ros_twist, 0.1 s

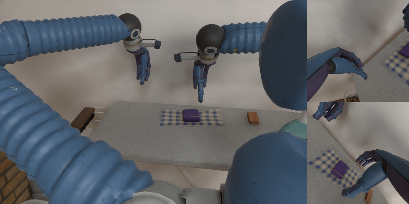R 669 215 1008, 0 0 -100, 99 15 0, 98, tips 15 -15 141, 23 98 142, 6 98 142, -11 99 137. L 713 430 1029, -3 0 -100, -100 1 3, 21, tips 15 -24 144, 23 -60 142, 6 -60 142, -11 -61 137. Camera -220 185 1407, 87 20 -44, 20 -98 -3

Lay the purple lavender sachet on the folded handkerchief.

right_twist: {linear: {x: -0.024, y: -0.028, z: 0.047}, angular: {x: 0.00, y: 0.00, z: 0.00}}
right_gripper: {position: 0.098}
right_thumb: {thumb_x: 0.000, thumb_y: 0.000, thumb_z: 0.000}
right_index: {index_x: 0.000, index_y: 0.000, index_z: 0.000}
right_middle: {middle_x: 0.000, middle_y: 0.000, middle_z: 0.000}
right_ring: {ring_x: 0.000, ring_y: 0.000, ring_z: 0.000}
left_twist: {linear: {x: 0.001, y: -0.001, z: 0.000}, angular: {x: 0.00, y: 0.00, z: 0.00}}
left_gripper: {position: 0.021}
left_thumb: {thumb_x: 0.000, thumb_y: 0.000, thumb_z: 0.000}
left_index: {index_x: 0.000, index_y: 0.000, index_z: 0.000}
left_middle: {middle_x: 0.000, middle_y: 0.000, middle_z: 0.000}
left_ring: {ring_x: 0.000, ring_y: 0.000, ring_z: 0.000}
